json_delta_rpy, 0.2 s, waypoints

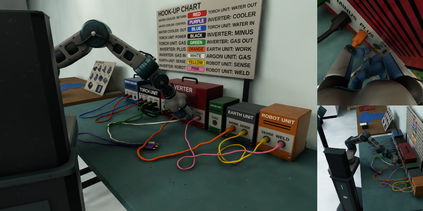R 197 -591 58, 23 -59 -78, -93 -37 1, 11, tips 0 -15 157, -12 0 129, 0 16 156, 24 0 97. Base. Camera -663 -192 391, 92 -28 -28, -30 -95 -2

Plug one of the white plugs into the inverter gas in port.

{"arm": {"position": {"x": 0.4, "y": -1.0, "z": 0.9}, "grip": 0.00, "thumb": {"thumb_x": 0.0, "thumb_y": 9.6, "thumb_z": -4.9}, "index": {"index_x": -0.3, "index_y": 0.0, "index_z": -0.2}, "middle": {"middle_x": 0.0, "middle_y": -10.4, "middle_z": -4.8}, "ring": {"ring_x": 0.4, "ring_y": 0.0, "ring_z": 1.7}}}
